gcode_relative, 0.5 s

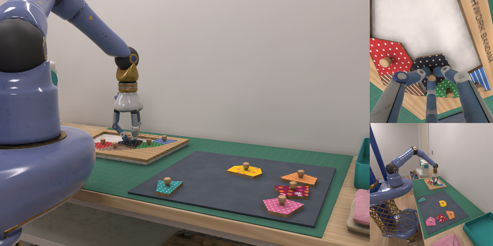R 568 108 35, -1 -1 -100, 46 -89 1, 10, tips 0 -11 146, 12 7 146, -13 8 146. Base. Camera -479 -627 346, 87 45 -20, 46 -89 -1

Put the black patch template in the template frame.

G91 G1 X-9.4 Y-5.0 Z-0.8 A0.0 B0.0 C0.0 S0.0
M100 (thumb) -1.0 -0.1 0.1
